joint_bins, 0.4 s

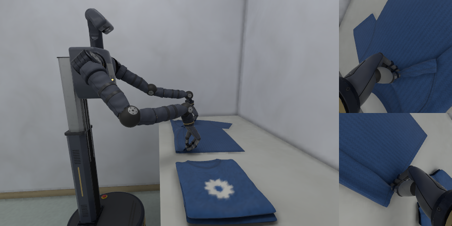R joints 40 26 -49 77 38 -81 34, 552 -179 29, -42 0 -91, 91 1 -42, 0, tips 15 43 124, 21 52 126, 6 50 127, -12 47 122, -28 49 109. L joints 53 17 -21 33 31 -72 -24, 646 322 29, -40 14 -91, -86 30 42, 0, tips 17 -42 125, 21 -56 127, 2 -48 126, -13 -47 122, -28 -49 109. Torso joints 803. Base. Camera 408 -1102 447, 5 97 -23, 100 -5 -2

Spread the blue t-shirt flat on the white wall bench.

128 128 128 128 128 128 128 0 128 128 128 128 128 128 128 128 128 128 128 128 128 128 128 129 127 128 125 128 129 127 0 128 128 128 128 128 128 128 128 128 128 128 128 128 128 128 128 128 128 128
